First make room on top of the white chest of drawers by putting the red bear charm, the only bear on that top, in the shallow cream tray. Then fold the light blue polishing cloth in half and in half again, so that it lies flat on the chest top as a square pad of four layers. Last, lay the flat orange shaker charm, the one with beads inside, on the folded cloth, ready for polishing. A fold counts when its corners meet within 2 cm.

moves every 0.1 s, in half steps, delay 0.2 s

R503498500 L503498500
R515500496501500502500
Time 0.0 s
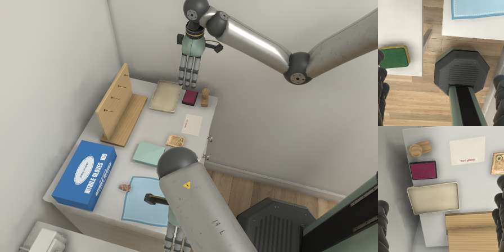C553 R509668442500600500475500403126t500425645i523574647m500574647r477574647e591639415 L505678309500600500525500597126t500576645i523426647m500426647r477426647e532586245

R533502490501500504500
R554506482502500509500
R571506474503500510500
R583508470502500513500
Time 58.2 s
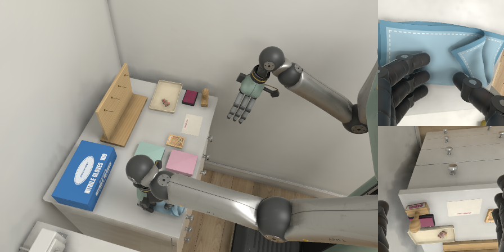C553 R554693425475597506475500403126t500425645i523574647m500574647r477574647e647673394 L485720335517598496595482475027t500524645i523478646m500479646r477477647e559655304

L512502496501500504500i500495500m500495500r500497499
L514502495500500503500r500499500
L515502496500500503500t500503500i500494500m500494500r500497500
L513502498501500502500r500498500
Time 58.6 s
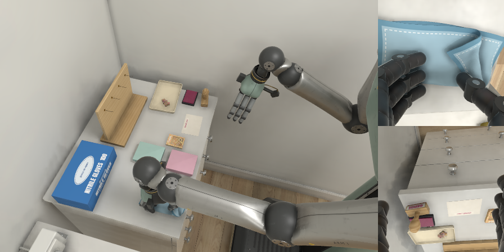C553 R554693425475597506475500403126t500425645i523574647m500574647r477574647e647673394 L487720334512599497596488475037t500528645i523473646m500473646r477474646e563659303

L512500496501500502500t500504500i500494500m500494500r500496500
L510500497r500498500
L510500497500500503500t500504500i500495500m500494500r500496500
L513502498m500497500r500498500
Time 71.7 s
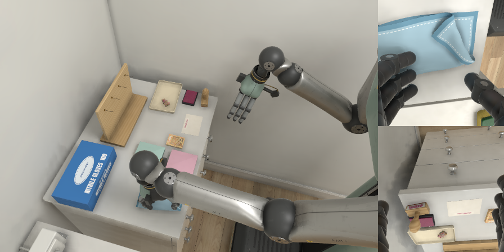C553 R554693425475597506475500403126t500425645i523574647m500574647r477574647e647673394 L488714334517598494593482469058t500538645i523462646m500462646r477464646e562657305

L494498512499508498500t500497500i500503500m500503500r500504500
L495496514499506498500t500495500i500506500m500506500r500505500
L495498514499506498500t500494500i500510500m500510500r500506500
L495498514499508498500t500491500i500511500m500511500r500508500
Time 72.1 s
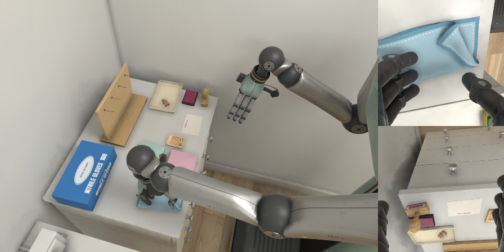C553 R554693425475597506475500403126t500425645i523574647m500574647r477574647e647673394 L486714338518598492591480463052t500535645i523465646m500465646r477467646e559654306

L497500512500508497500t500495500i500510500m500510500r500505500
L498506507500504500500t500495500i500505500m500504500r500505500
L500514503502500503500t500495500i500503500m500503500r500505500
L503520498504500505500t500498500i500501500m500501500r500501500
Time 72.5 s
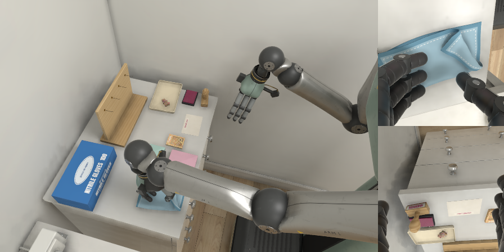C553 R554693425475597506475500403126t500425645i523574647m500574647r477574647e647673394 L485714341520598491589478459033t500527645i523476646m500476646r477474646e555651308

L505520496502500506500t500492498i500504499m500504499r500504499
L503518498502500506500t500498500i500501500m500501500r500502500
L503516498504500505500r500501500
L506510498504500505500i500498500m500498500
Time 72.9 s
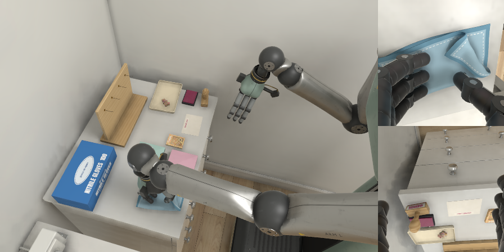C553 R554693425475597506475500403126t500425645i523574647m500574647r477574647e647673394 L485718341517598492589481459028t500524645i523478646m500478646r477477646e556652307

L508502497503500508500t500502500i500498500m500498500r500498500
L511502494502500506500t500506501i500494501m500494501r500494501
L512500496t500503501i500497501m500498501r500498501
L510500497501500502500t500505501i500494501m500494501r500495501
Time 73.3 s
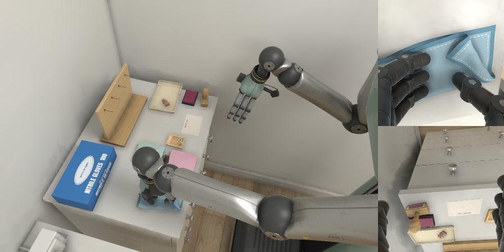C553 R554693425475597506475500403126t500425645i523574647m500574647r477574647e647673394 L485720340511599495590487458027t500523645i523478646m500478646r477478646e560655306

L509502496501500502500t500502500i500497500m500497500r500498500
L511502494501500502500t500505500i500493500m500493500r500494500
L511502494501500502500t500501499i500496500m500497500r500498500
L511502494501500502500t500504499i500494500m500495500r500495500
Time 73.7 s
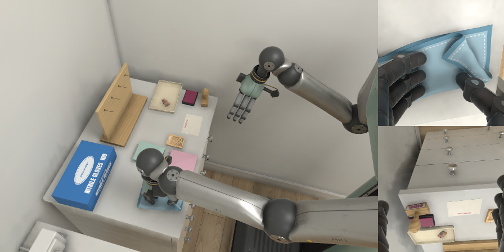C553 R554693425475597506475500403126t500425645i523574647m500574647r477574647e647673394 L487720340510599496590489458036t500527645i523474646m500474647r477474647e563658305

L509502496t500502500
L511502494500500500500t500505500i500493500m500493500r500493500
L511502494t500503500i500496501m500496500r500496500
L511502494500500500500t500506500i500494501m500493500r500493500
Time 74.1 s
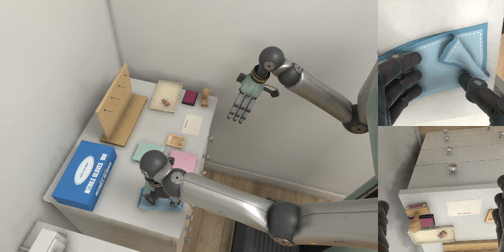C553 R554693425475597506475500403126t500425645i523574647m500574647r477574647e647673394 L488720339508600497590491458044t500530645i523468646m500468647r477469647e565660304

L509502496501500502500t500508500i500491500m500491500r500491500
Lt500510500i500488499m500487499r500487499
Lt500510500i500487499m500487499r500487499
Li500489499r500490499
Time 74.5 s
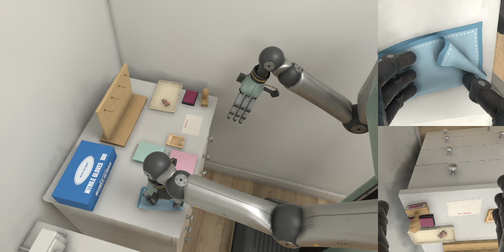C553 R554693425475597506475500403126t500425645i523574647m500574647r477574647e647673394 L490720338507600498590493458058t500536645i523461647m500461646r477461646e568661303

L502500499i500493500m500494500
Lr500497500
Li500499501m500500501r500499501
Lt500497500i500502501m500502501r500502501
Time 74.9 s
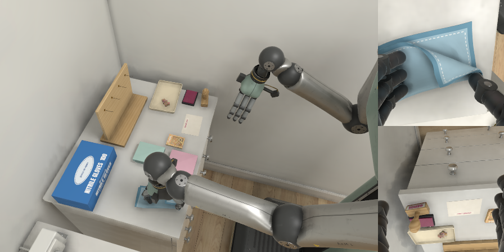C553 R554693425475597506475500403126t500425645i523574647m500574647r477574647e647673394 L490720338507600498590493458075t500544645i523450646m500450646r477451645e568661303

Lt500492500i500506501m500506501r500506501
Lt500487499i500508501m500508501r500509501
Lt500487498i500509500m500509500r500509500
Lt500491499i500508500m500507500r500508500
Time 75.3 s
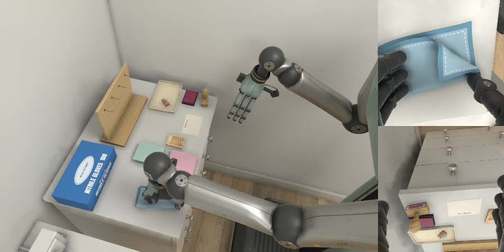C553 R554693425475597506475500403126t500425645i523574647m500574647r477574647e647673394 L490720338506600498590493458069t500540645i523452646m500453647r477453646e568661303

Li500507500m500506500r500506500
Li500505500m500505500r500505500
Li500504500r500504500
Lt500500501i500503500
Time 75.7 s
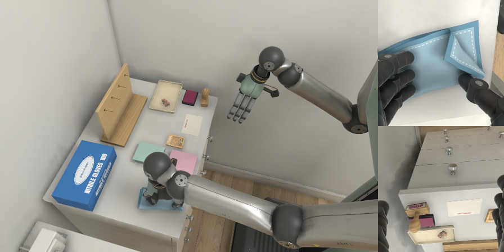C553 R554693425475597506475500403126t500425645i523574647m500574647r477574647e647673394 L490720338506600498590493458051t500530644i523461647m500461647r477461647e568661303

Lm500502500r500502500
Li500502500
hold
L506502498t500503500i500499500m500499500r500499500
L509502496500500503500i500502500m500502500r500502500
L509504496t500508500i500499500m500499500r500499500
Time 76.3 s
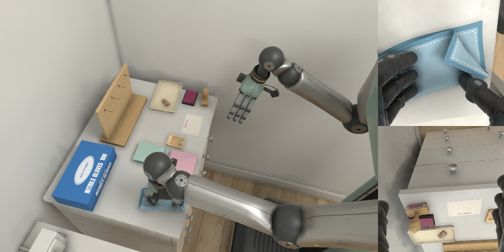C553 R554693425475597506475500403126t500425645i523574647m500574647r477574647e647673394 L490720338507600497590493458048t500530645i523464646m500464647r477464647e568661303

L509504496500500503500t500504500i500502500m500502500r500502500
L510504497501500502500t500507500i500499500m500498500r500498500
L510504497501500502500t500503500i500501500m500499500r500499500
L510502497t500505500i500497500m500495500r500496500
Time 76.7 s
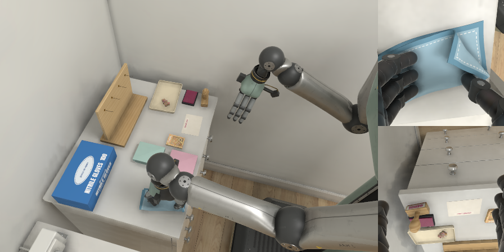C553 R554693425475597506475500403126t500425645i523574647m500574647r477574647e647673394 L491720338504600498591495458053t500535645i523464646m500464647r477464647e570663302

L511502494t500502500i500499500m500498500r500498500
L511502494t500504500i500495501m500494500r500495500
L511502494500500500500t500502500i500497501m500497500r500497500
L511502494t500505500i500494501m500494500r500494500
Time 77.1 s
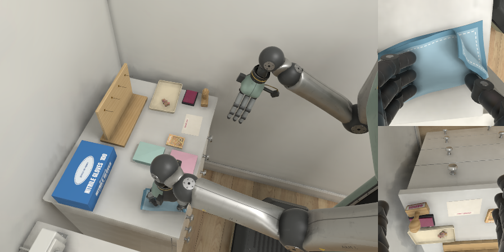C553 R554693425475597506475500403126t500425645i523574647m500574647r477574647e647673394 L492720337503600499591497458058t500538645i523462646m500462646r477462646e573664301

L510504493t500507500i500491500m500492500r500492500
Lt500510500i500488499m500492500r500492500
L505502496t500512500i500485499m500490500r500490500
Lt500514500i500482499m500487500r500487500
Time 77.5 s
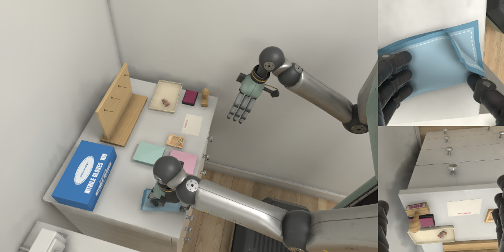C553 R554693425475597506475500403126t500425645i523574647m500574647r477574647e647673394 L494720336502600499591498458069t500542645i523456647m500456647r477456647e575665300

Lt500518499i500480498m500483499r500483499
Lt500520499i500481498m500482499r500481499
L502502499t500511499i500489498m500486498r500486498
Lt500504500i500503501
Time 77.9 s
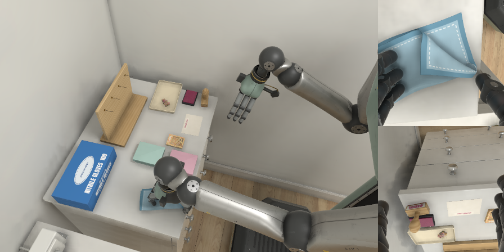C553 R554693425475597506475500403126t500425645i523574647m500574647r477574647e647673394 L495720336502600499591498458089t500553645i523441646m500446647r477446647e575665300

Lt500499500i500509502m500497499r500497499
Li500510502m500501500r500500501
Li500509501m500505501r500505501
Li500508502m500507502r500507502
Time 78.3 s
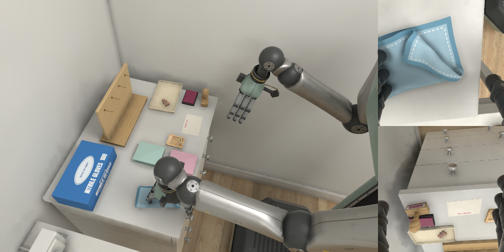C553 R554693425475597506475500403126t500425645i523574647m500574647r477574647e647673394 L495721336502600499591497458117t500565644i523431645m500430645r477430645e575665300

Li500507502m500507502r500507501
Lr500505501
Lm500503500r500504500
Lm500502500r500502500
